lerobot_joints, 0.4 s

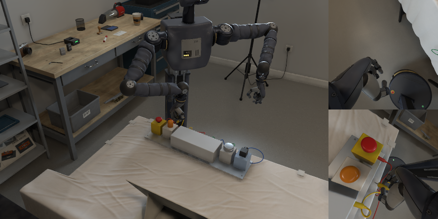R joints 57 39 -101 127 -125 88 62, 311 -128 56, 45 22 -86, -73 -46 -50, 0, tips 18 36 106, 19 56 108, 6 45 63, -10 43 56, -22 42 51. L joints 63 93 -95 128 72 -60 95, 304 343 124, -30 -55 -78, -48 -62 62, 11, tips 17 -29 106, 17 -66 108, 6 -43 74, -10 -40 66, -22 -39 60. Torso joints 720. Base. Camera 1637 -622 1081, -80 24 -55, 29 96 0
{"right_j1.pos": 57.2, "right_j2.pos": 38.7, "right_j3.pos": -100.6, "right_j4.pos": 126.9, "right_j5.pos": -124.7, "right_j6.pos": 87.6, "right_j7.pos": 62.3, "right_grip.pos": 0, "right_thumb_x.pos": 17.6, "right_thumb_y.pos": 35.5, "right_thumb_z.pos": 105.5, "right_index_x.pos": 18.6, "right_index_y.pos": 55.8, "right_index_z.pos": 107.5, "right_middle_x.pos": 6.0, "right_middle_y.pos": 44.8, "right_middle_z.pos": 63.0, "right_ring_x.pos": -10.1, "right_ring_y.pos": 43.1, "right_ring_z.pos": 55.6, "right_little_x.pos": -21.8, "right_little_y.pos": 41.7, "right_little_z.pos": 50.6, "left_j1.pos": 63.4, "left_j2.pos": 92.7, "left_j3.pos": -94.9, "left_j4.pos": 128.0, "left_j5.pos": 71.5, "left_j6.pos": -60.3, "left_j7.pos": 94.6, "left_grip.pos": 11, "left_thumb_x.pos": 17.3, "left_thumb_y.pos": -28.6, "left_thumb_z.pos": 106.0, "left_index_x.pos": 17.3, "left_index_y.pos": -66.0, "left_index_z.pos": 107.8, "left_middle_x.pos": 6.1, "left_middle_y.pos": -43.2, "left_middle_z.pos": 73.9, "left_ring_x.pos": -10.0, "left_ring_y.pos": -40.1, "left_ring_z.pos": 66.1, "left_little_x.pos": -21.7, "left_little_y.pos": -39.4, "left_little_z.pos": 59.6, "t1.pos": 720.0, "forward.pos": 0.0, "left.pos": 0.0, "turn_left.pos": 0.0}

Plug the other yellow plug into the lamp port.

{"right_j1.pos": 56.7, "right_j2.pos": 40.9, "right_j3.pos": -101.1, "right_j4.pos": 124.0, "right_j5.pos": -125.7, "right_j6.pos": 84.7, "right_j7.pos": 58.4, "right_grip.pos": 0, "right_thumb_x.pos": 20.5, "right_thumb_y.pos": 53.7, "right_thumb_z.pos": 95.3, "right_index_x.pos": 22.6, "right_index_y.pos": 38.5, "right_index_z.pos": 95.6, "right_middle_x.pos": 6.0, "right_middle_y.pos": 44.3, "right_middle_z.pos": 63.3, "right_ring_x.pos": -10.3, "right_ring_y.pos": 42.6, "right_ring_z.pos": 55.7, "right_little_x.pos": -21.1, "right_little_y.pos": 40.9, "right_little_z.pos": 51.2, "left_j1.pos": 63.4, "left_j2.pos": 92.7, "left_j3.pos": -94.9, "left_j4.pos": 128.0, "left_j5.pos": 71.5, "left_j6.pos": -60.3, "left_j7.pos": 94.6, "left_grip.pos": 12, "left_thumb_x.pos": 17.4, "left_thumb_y.pos": -28.5, "left_thumb_z.pos": 106.0, "left_index_x.pos": 17.3, "left_index_y.pos": -65.9, "left_index_z.pos": 107.7, "left_middle_x.pos": 6.0, "left_middle_y.pos": -43.3, "left_middle_z.pos": 73.8, "left_ring_x.pos": -10.0, "left_ring_y.pos": -40.0, "left_ring_z.pos": 65.9, "left_little_x.pos": -21.3, "left_little_y.pos": -39.4, "left_little_z.pos": 59.2, "t1.pos": 720.0, "forward.pos": 0.0, "left.pos": 0.0, "turn_left.pos": 0.0}
